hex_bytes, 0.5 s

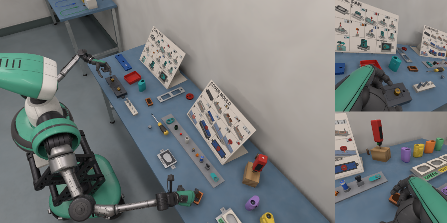R 119 1162 444, 14 77 63, 98 0 -22, 43, tips 15 7 125, 15 86 126, 6 44 74, -10 40 66, -21 39 60. L -424 1109 1240, 36 58 -73, -90 -1 -45, 30, tips 15 -16 125, 16 -78 125, 6 -44 74, -10 -40 66, -22 -39 60. Base. Camera 1237, 1 77 63, 100 -1 0

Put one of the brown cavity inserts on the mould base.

64A991755614873A4F8F0800800800800800800800800800800800800800800800800800800800800800AF8800800800800800800800800800800800800800800800800800800
